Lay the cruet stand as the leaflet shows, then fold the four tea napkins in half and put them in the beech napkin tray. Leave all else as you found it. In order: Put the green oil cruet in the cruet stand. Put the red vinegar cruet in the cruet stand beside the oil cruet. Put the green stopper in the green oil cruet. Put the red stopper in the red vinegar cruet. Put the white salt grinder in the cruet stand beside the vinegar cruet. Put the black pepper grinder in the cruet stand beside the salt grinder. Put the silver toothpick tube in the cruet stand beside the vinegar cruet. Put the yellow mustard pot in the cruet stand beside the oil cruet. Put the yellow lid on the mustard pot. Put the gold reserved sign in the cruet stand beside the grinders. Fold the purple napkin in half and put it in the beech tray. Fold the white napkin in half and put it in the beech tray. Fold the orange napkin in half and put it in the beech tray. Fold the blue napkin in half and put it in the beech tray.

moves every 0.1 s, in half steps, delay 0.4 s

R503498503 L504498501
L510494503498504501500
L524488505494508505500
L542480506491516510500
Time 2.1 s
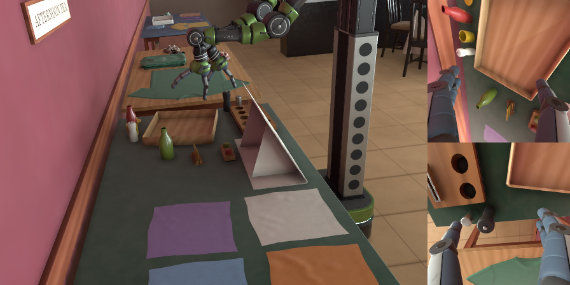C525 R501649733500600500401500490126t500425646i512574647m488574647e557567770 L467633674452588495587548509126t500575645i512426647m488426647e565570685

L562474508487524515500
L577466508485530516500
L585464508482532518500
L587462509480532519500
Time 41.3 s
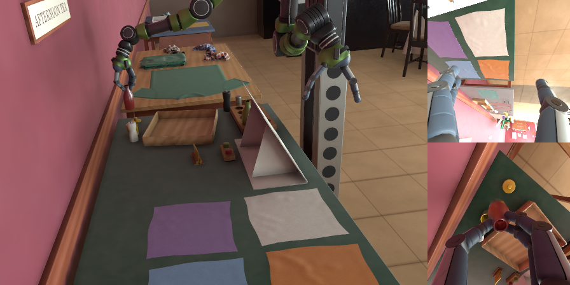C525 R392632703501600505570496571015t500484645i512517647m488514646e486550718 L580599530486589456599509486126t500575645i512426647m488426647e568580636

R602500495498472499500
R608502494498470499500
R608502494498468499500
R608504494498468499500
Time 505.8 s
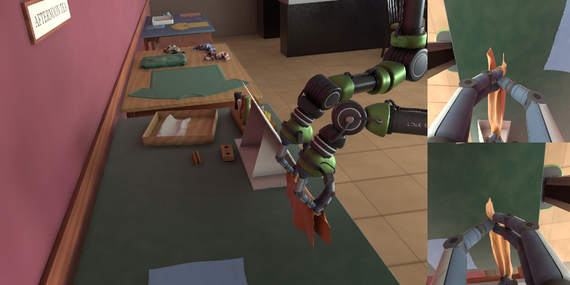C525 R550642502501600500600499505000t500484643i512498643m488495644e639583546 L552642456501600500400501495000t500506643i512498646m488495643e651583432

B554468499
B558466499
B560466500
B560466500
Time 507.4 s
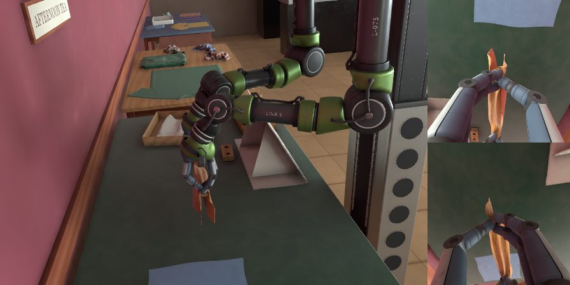C525 R480643533502600500600498505000t500484643i512498643m488495644e572583577 L482642487502600500400502495000t500506643i512498646m488495643e583583463

B502463499
B501457500
B501451500
B501447499
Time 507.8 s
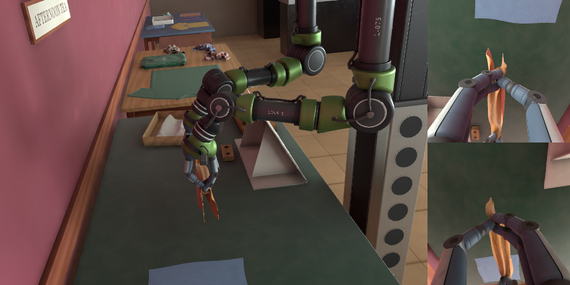C525 R480642539501600500600499505000t500484643i512498643m488495644e571583586 L482642493501600501400501495000t500506643i512498646m488495643e581583472

B501442499
B501438499
B501434499
B502431499
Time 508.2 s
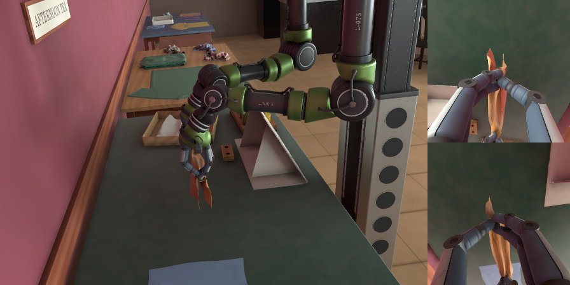C525 R477642557501600500600499505000t500484643i512498643m488495644e568583605 L479642511501600500400502495000t500506643i512498646m488495643e579583491

B502429499
B502428499
B501428499
B501428499
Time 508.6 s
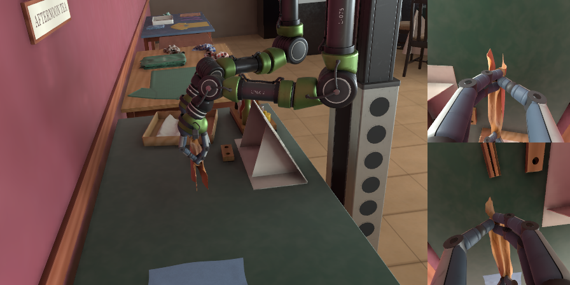C525 R474642583501600500600499504000t500484643i512498643m488495644e565583631 L476642537501600500400501496000t500506643i512498646m488495643e575583517

B501429499
B502430499
B502432499
B502435499
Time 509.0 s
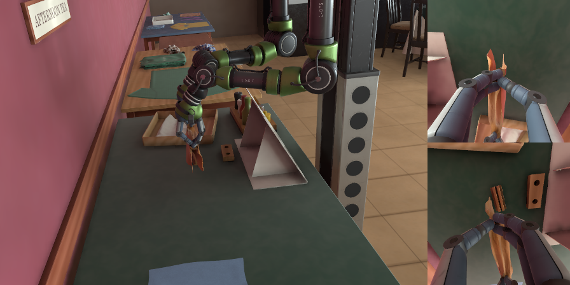C525 R470643613501600500600499504000t500484643i512498643m488495644e562583661 L472642567502600500400502496000t500506643i512498646m488495643e571583546

B501439499
B501444499
B501448499
B501454499
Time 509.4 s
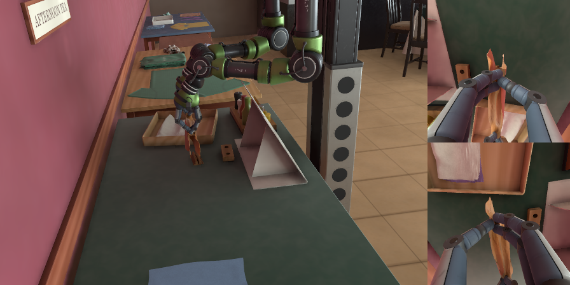C525 R467643642501600500600499504000t500484643i512498643m488495644e559583688 L469642596501600500400501496000t500506643i512498646m488495643e568583574

B501459499
B501466499
B501472500
B500480500
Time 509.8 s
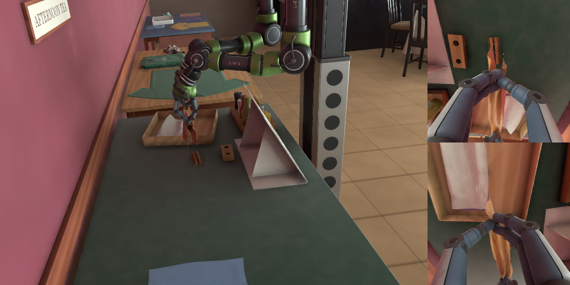C525 R465642665501600500600499504000t500484643i512498643m488495644e556583710 L466642619501600500400501496000t500506643i512498646m488495643e565583596

B500486500
hold
hold
hold
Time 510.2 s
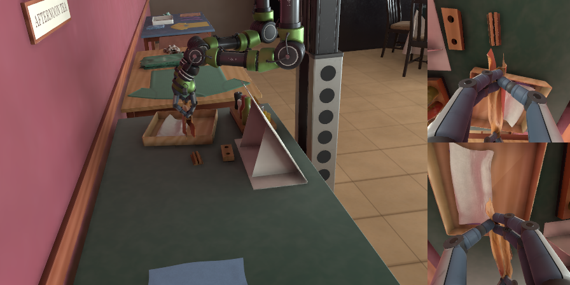C525 R463643677501600500600499503000t500484643i512498643m488495644e555583720 L465642631502600500400501497000t500506643i512498646m488495643e564583606

hold
hold
hold
hold
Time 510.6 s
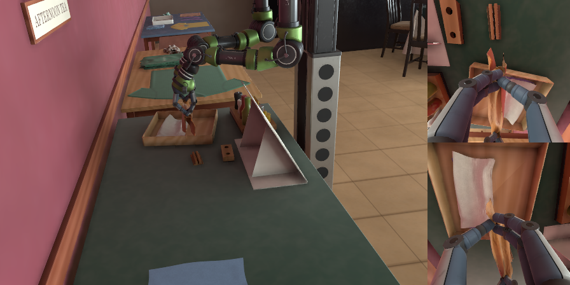C525 R463642681501600500600499503000t500484643i512498643m488495644e555583724 L464642635501600500400501497000t500506643i512498646m488495643e564583609

hold
hold
hold
hold
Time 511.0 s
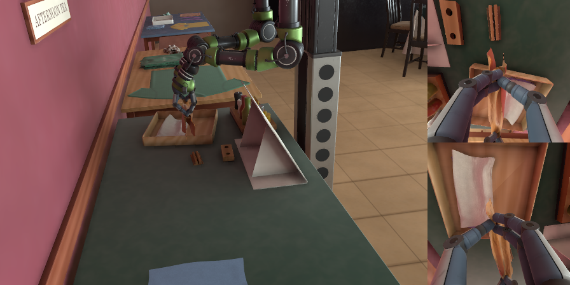C525 R463643680501600500600499503000t500484643i512498643m488495644e555583723 L464642634501600500400501497000t500506643i512498646m488495643e564583609

hold
R509498505 L507498504
R517498507500502500500 L514498508500502500500
R530498513500504500500 L523498513500504500500
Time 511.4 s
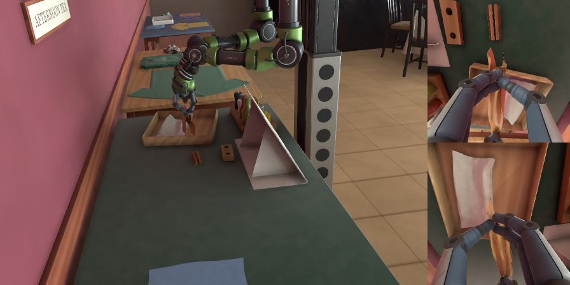C525 R463642680501600500600499503000t500484643i512498643m488495644e555583723 L464642634501600500400501497000t500506643i512498646m488495643e564583609

R539498518500506500500 L530498517500506500500
R544498521500506500500 L534498518500506500500
R546498522500506500500 L536498521500506500500
R546498522500506500500 L535498523500506500500
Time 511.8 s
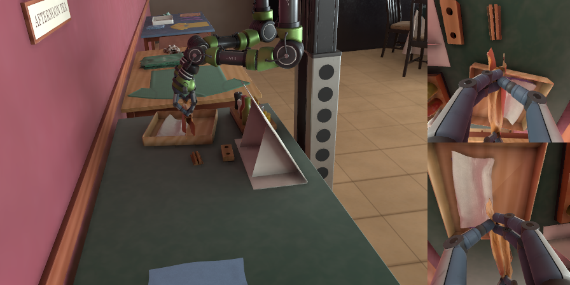C525 R464642681501600500600499503000t500484643i512498643m488495644e556583724 L465642635502600500400502497000t500506643i512498646m488495643e564583609

R546498522500508500500 L535498523500506500500
R545498524500508500500 L534498525500508500500
R545498526500508500500 L534498525500508500500
R545500526500506500500 L534500525500508500500
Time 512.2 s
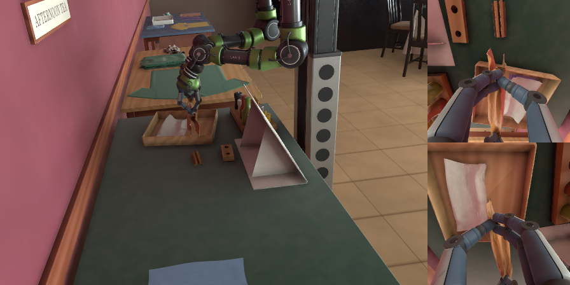C525 R470642684501600500600499500000t500484643i512498643m488495644e561582727 L470642638501600500400501500000t500506643i512498646m488495643e567582608

R546500526500506500500 L534500525500506500500
R545500526500508500500 L534500527500508500500
R546500526500508500500 L531500528500508500500
R544502528500508500500 L531502528502508499500
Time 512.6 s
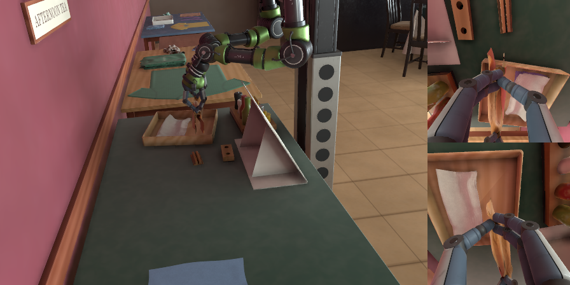C525 R476642687501600500600499496000t500484643i512498643m488495644e567581731 L475642641501600500400501504000t500506643i512499646m488495643e570582606

R544504528500508500500 L531502530502508499500
R543504529500508500500 L531504530502508501500
R542504527500508500500 L531504530500508500500
R540506526 L531506528
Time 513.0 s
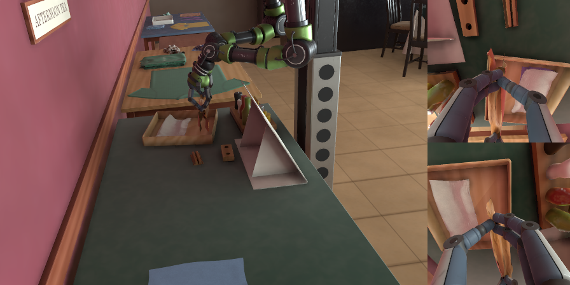C525 R483642691501600500600499492000t500484643i512498643m488495644e574579735 L480642646501600499400501508000t500506643i512499646m488495643e573582603

R538506526502504501500 L532506526500504500500
R538510526 L534510525
R539514524 L537514523
R537520521 L536520521
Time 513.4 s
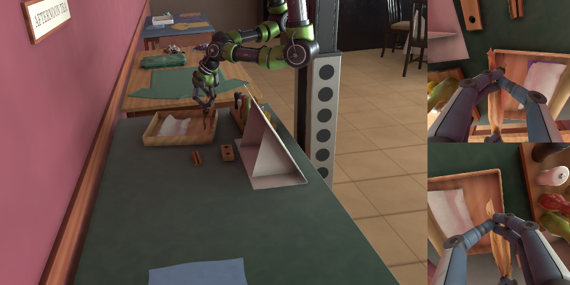C525 R490643696501600499599499488000t500484643i512498643m488495644e580576739 L485643650501600500401501512000t500506643i512499646m488495643e574581601

R532526518 L532526520
R521534514 L519532514
R508538509 L508538509
R492534506 L492536506
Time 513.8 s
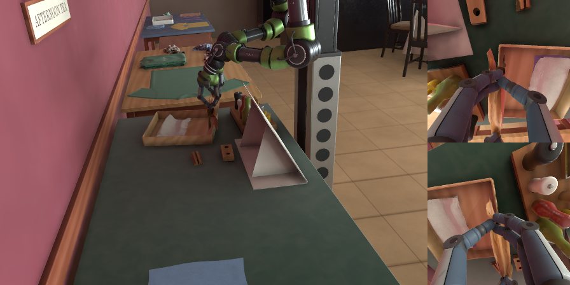C525 R496644700501600500599499486000t500484643i512498643m488495644e585573743 L490644655501600500401501514000t500506643i512499646m488495643e574581599

R480528504 L480530504
R467522505 L468522503
R460520503 L460518503
R457518504 L458518502
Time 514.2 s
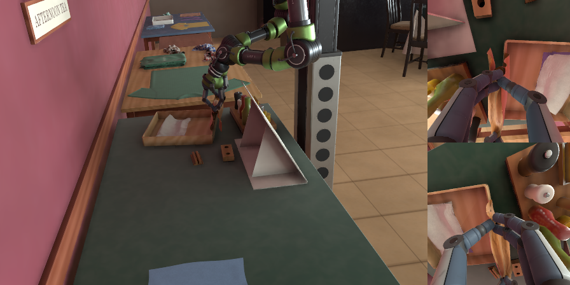C525 R500649703501600500599499486000t500484643i512498643m488495644e587571744 L493649657501600500401501514000t500506643i512499646m488495643e574581598

R457518504 L455518503
R459520505 L460520503
R460520503 L462520503
R462522503 L463520504
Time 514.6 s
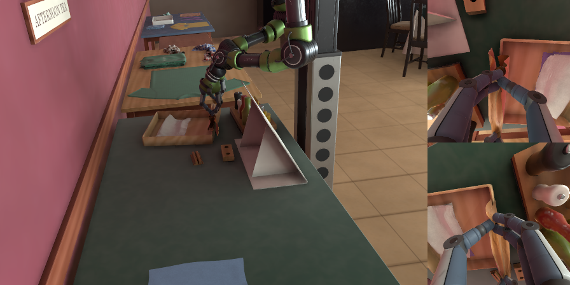C525 R495654703501600500599499486000t500484643i512498643m488495644e585574738 L488654658502600500401502514000t500506643i512499646m488495643e570582602

R463522504 L463522504
R465524504 L463524504
R465524504 L463524504
R466526502 L466526502
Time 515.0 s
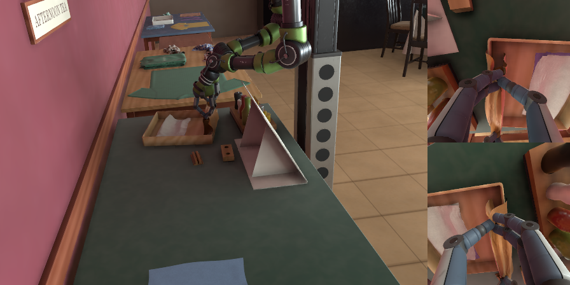C525 R489657704501600500599499486000t500484643i512498643m488495644e582576734 L482657658502600500401502514000t500506643i512499646m488495643e566582605

R466526502 L466526502
R466528502 L468528503
R468528503 L468528503
R468528503 L468530503
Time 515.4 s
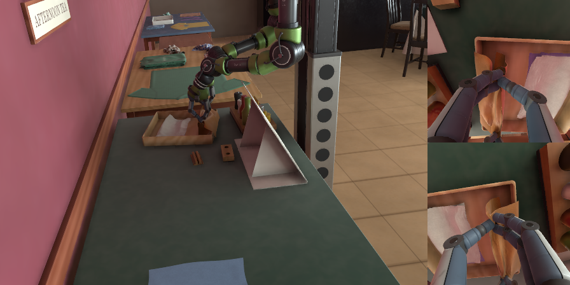C525 R483661705501600500599499486000t500484643i512498643m488495644e577578731 L476660659502600500401502514000t500506643i512499646m488495643e562583609

R470530504 L470530502
R470530504 L470530502
R472532502 L472532502
R474532503 L474532503
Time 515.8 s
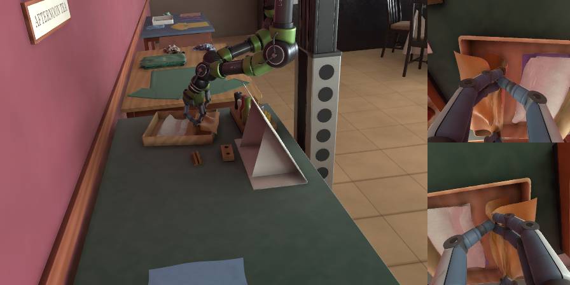C525 R477665705501600500599499486000t500484643i512498643m488495644e571580728 L471665660502600500401502514000t500506643i512499646m488495643e556583612

R477534501 L477534501
R480530503 L481530501
R487524500 L487524500
R494514500 L494514500
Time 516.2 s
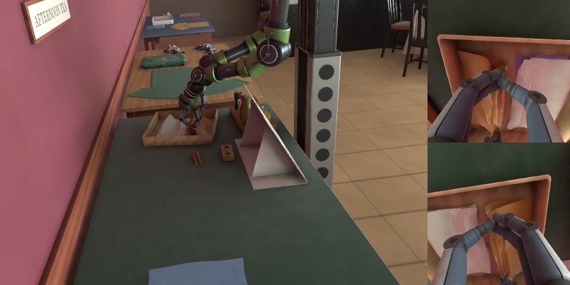C525 R472670706501600500599499486000t500484643i512498643m488495644e566581725 L466670660502600500401502514000t500506643i512499646m488495643e551582616

hold
hold
hold
hold
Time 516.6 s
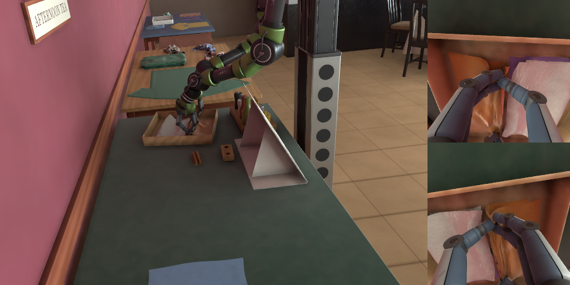C525 R468675706501600500599499486000t500484643i512498643m488495644e561582723 L462675660502600500401502514000t500506643i512499646m488495643e546581619

hold
hold
L501500498
hold
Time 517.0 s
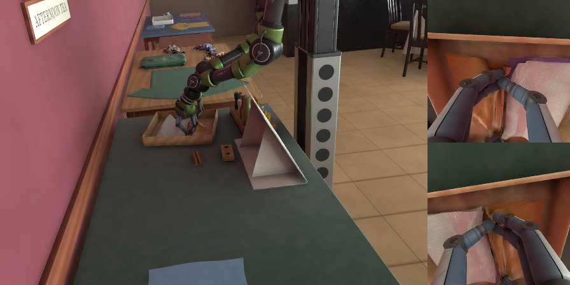C525 R468676706501600500599499486000t500484643i512498643m488495644e560582723 L462676660501600500401501514000t500506643i512499646m488495643e545581619

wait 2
R500500500m500491495 L498498499
R496500501t500508498i500499499m500498498 L496498501t500493497i500508495m500501500
R493500502t500503501i500510502m500511501 L494498500t500503501i500495499m500494502
R491498502t500498502i500517503m500520502 L492500500t500510502i500486500m500489503
R491498502t500496503i500517503m500520502 L492500500t500512503i500485500m500489503
R492498500t500496502i500511502m500514502 L492500500
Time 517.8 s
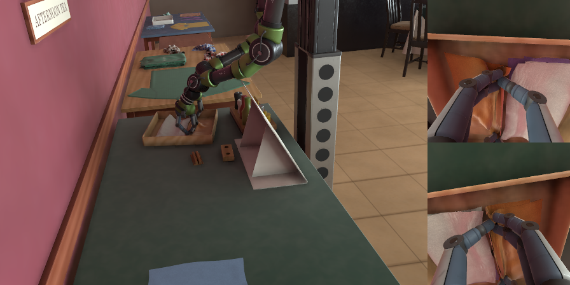C525 R468676706501600500599499486000t500484643i512498643m488495644e560582723 L461676660501600500401501514000t500506643i512499646m488495643e545581619

R492498500m500506501 L494498500t500504501i500495501
R492498500i500501500m500501500 L491496502
R489496501 L489494501
R487492500 L485492502
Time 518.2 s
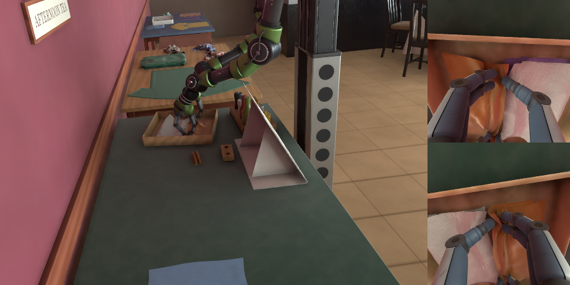C525 R466676706501600500599499486014t500483645i512514646m488514646e559582723 L460676660501600500401501514013t500516645i512486646m488485646e544581620

R485488502 L485488502
R483484501 L483484501
R485476502 L487478500
R487470500 L489470501
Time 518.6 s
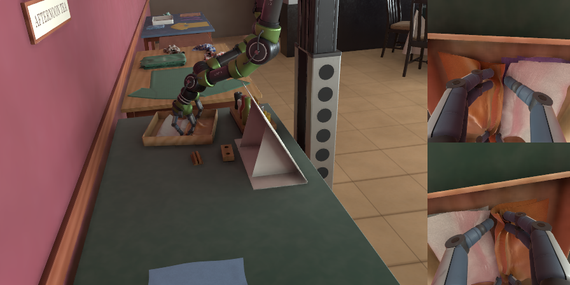C525 R465676706501600500599499486017t500483646i512517647m488517647e557582722 L458676661501600500401501514017t500518645i512483647m488484647e542581620

R492460500 L492462500
R496456499 L496456499
R499452498 L501454498
R502454494498498499500t500496500i500504500m500504500 L504454495500498500500t500504500i500496500m500496500
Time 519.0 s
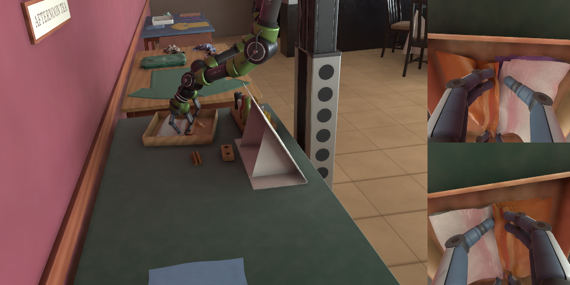C525 R462673707501600500599499486017t500483646i512517647m488516647e556583722 L455673661501600500401501514017t500518645i512483647m488484647e541580621

R503458490500494500500t500487500i500513500m500513500 L507456492500494500500t500513500i500488500m500487500
R505460485500490500500t500482500i500518500m500518500 L511460484500490500500t500518500i500482500m500482500
R508464479500488500500t500485500i500515500m500515500 L516464480500488500500m500485500
R507466475500486500500 L518466474500486500500
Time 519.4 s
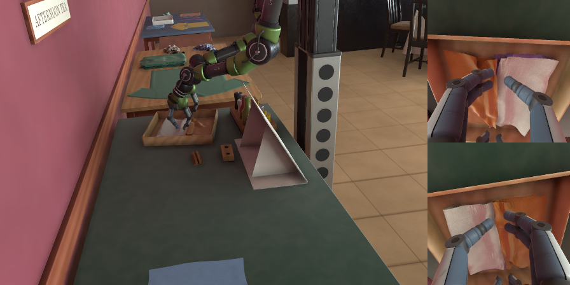C525 R461667707501600500599499486017t500482646i512517647m488517647e557582722 L454667661501600500401501514017t500518645i512483647m488483647e542581620

R509468469500486500500 L522470469500486500500
R510470465500484500500 L525472464498484499500
R513474462500484500500 L528474460498484499500
R514476458498486499500 L529476457500486500500
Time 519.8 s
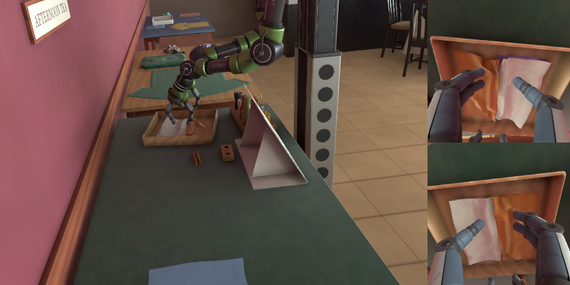C525 R462660704501600500600499492053t500464646i512534647m488534647e560582723 L456660658501600500400501508052t500536645i512466647m488466647e547582617

R513480456498486499500 L533478453500486500500
R514480452498488499500 L533480451500488500500
R514482452500490500500 L536484450498490499500
R515484450500492500500 L536486448500492500500
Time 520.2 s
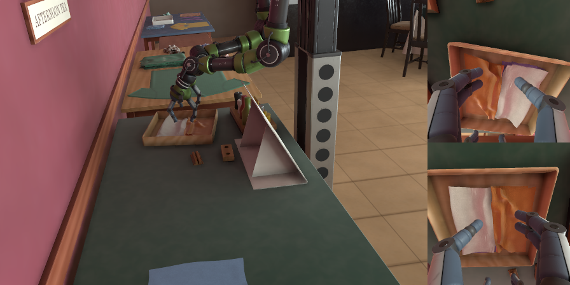C525 R463656698501600500600499500055t500463646i512535647m488535647e561582724 L460656652501600500400501500054t500536645i512465647m488465647e553583614

R513486450500492500500 L536488448500492500500
R512488451 L536488450
R513490456 L533490453
R511492462 L526492460
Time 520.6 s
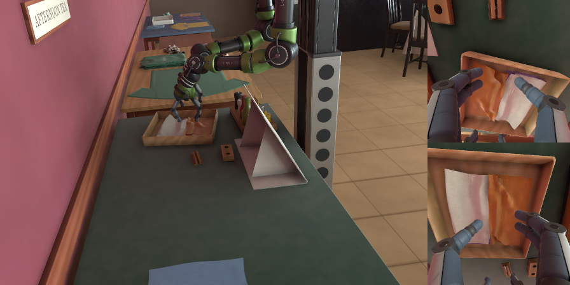C525 R465653691501600500600499506055t500463646i512535647m488535647e560582725 L465653644501600500400501494054t500536645i512465647m488465647e560583610

R510496474 L519496472
hold
hold
R502498499
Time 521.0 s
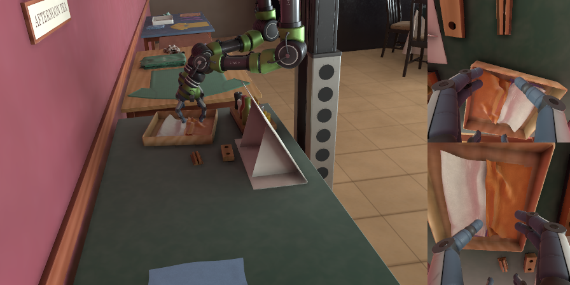C525 R467652683501600500600499509055t500463646i512535647m488535647e559582726 L470651637501600501400501491054t500536645i512465647m488465647e567582608

hold
hold
hold
hold
hold
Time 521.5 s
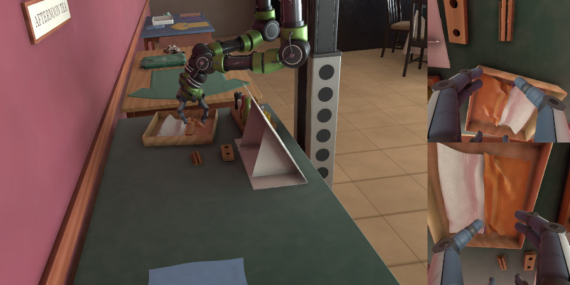C525 R467651681501600500600499509055t500463646i512535647m488535647e558582726 L471651635501600500400501491054t500536645i512465647m488465647e569582607

R502498501
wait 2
B500502500
B500506500
B500513500
B500520500
B499528500
B499534500
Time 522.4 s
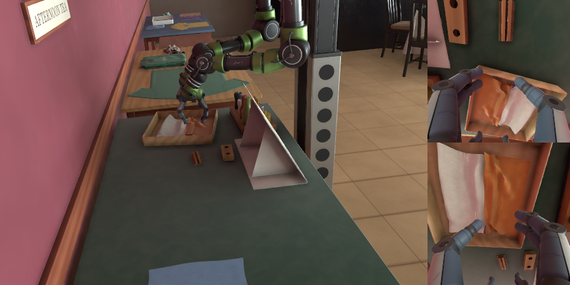C525 R467651681501600500600499509055t500463646i512535647m488535647e558582725 L471651635501600500400502491054t500536645i512465647m488465647e569582607

B499541500
B499546500
B499552500
B499557500
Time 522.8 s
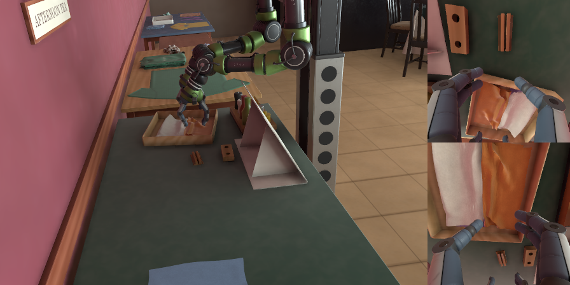C525 R468651673501600500600499509055t500463646i512535647m488535647e559582718 L472651626502600500400502491054t500536645i512465647m488465647e569582600

B499561500
B499564500
B499568501
B498571501
